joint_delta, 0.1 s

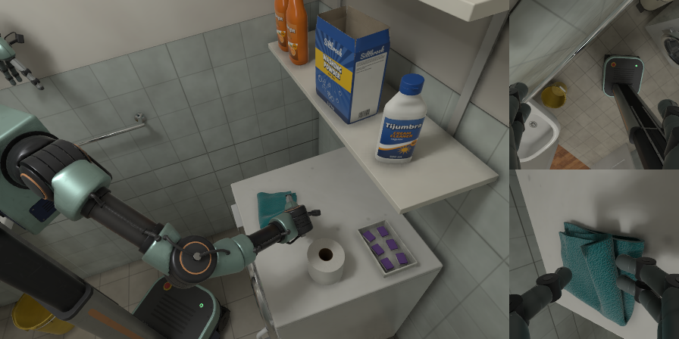R joints -8 53 65 102 -52 101, 456 -536 76, 53 37 -76, -63 -43 -65, 44, tips 0 -31 145, 12 30 147, -12 30 146. L joints 18 142 129 -37 77 -66, 315 326 547, 0 0 -100, 0 -100 0, 126, tips 0 75 145, 12 -74 147, -12 -74 147. Torso joints 884. Camera -61 -830 954, 54 42 -73, 47 -87 -16

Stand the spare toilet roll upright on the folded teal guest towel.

R505499499490494502501t500500500i500500500m500501500 L501499500500501501500
